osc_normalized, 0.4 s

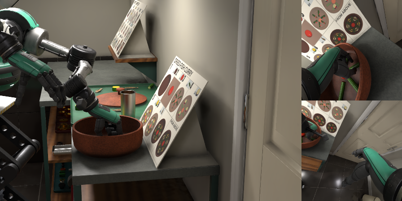R 340 -400 247, 1 0 -100, 100 0 1, 96, tips 15 -12 123, 21 106 124, 4 106 125, -13 107 122, -28 104 102. L 473 -140 36, -2 7 -100, -97 -25 0, 9, tips 15 -31 124, 15 -66 125, 7 -43 72, -10 -40 64, -21 -39 58. Base. Camera 736 -1566 582, -9 96 -27, 100 9 0

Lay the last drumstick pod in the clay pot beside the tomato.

[0.000, 0.000, 0.000, 0.000, 0.000, 0.000, -1.00, 0.000, 0.000, 0.000, 0.000, 0.000, 0.000, 0.000, 0.000, 0.000, 0.000, 0.000, 0.000, 0.000, 0.000, 0.000, 0.010, 0.233, 0.313, 0.041, 0.003, -0.014, 0.93, -0.003, 0.007, 0.013, -0.004, 0.002, 0.014, -0.006, 0.004, 0.014, 0.000, 0.004, 0.014, -0.004, 0.006, 0.011, 0.000, 0.000, 0.000]
